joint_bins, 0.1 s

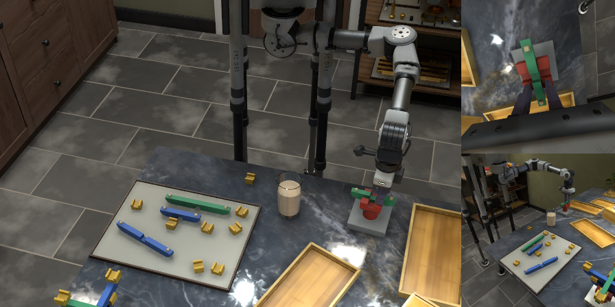R joints -77 97 98 95 84 81 94, 705 273 111, 0 0 -100, -94 34 0, 28. Torso joints 568. Base. Camera 1881 -45 1358, -73 -6 -68, -5 100 -4

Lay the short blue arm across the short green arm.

128 131 125 129 125 130 127 63 128 128 128 128
